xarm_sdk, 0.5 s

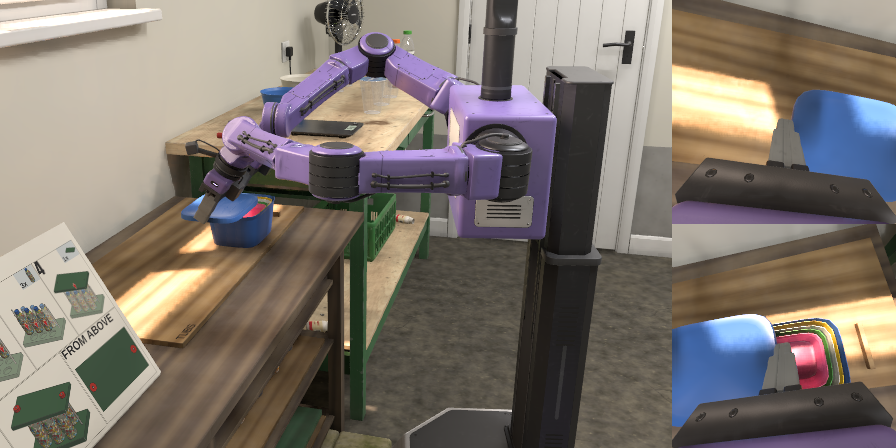R 632 -179 877, 53 -9 -84, -18 -98 -1, 0. L 669 18 878, 52 -10 -85, -19 -98 0, 0. Base. Camera 276 1479 1411, 6 -93 -35, -100 -7 -1
right.set_servo_cartesian([632.2, -179.3, 877.0, -179.3, -32.3, -10.8])
right.set_gripper_position(0)
left.set_servo_cartesian([669.3, 18.4, 878.4, 179.8, -31.7, -10.7])
left.set_gripper_position(0)
base.move(0.0, 0.0, 0.0)

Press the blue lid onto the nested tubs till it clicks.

right.set_servo_cartesian([605.5, -259.0, 871.3, -178.5, -31.9, -11.6])
left.set_servo_cartesian([642.8, -74.6, 872.5, 178.3, -32.1, -11.6])
left.set_gripper_position(1)
